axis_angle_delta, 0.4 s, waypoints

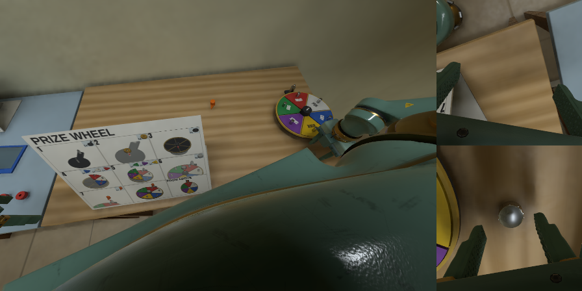R 170 -460 57, 0 0 -100, -99 12 0, 58. L 352 471 126, 0 0 -100, 74 67 0, 110. Base. Camera 116 -25 568, 39 -17 -90, -40 -91 0

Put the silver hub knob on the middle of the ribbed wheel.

right position: -0.1 0.0 -3.9; rotation: 0.15 0.92 -0.35 0.1
left position: 0.0 0.0 0.0
base: 0.0 0.0 0.0
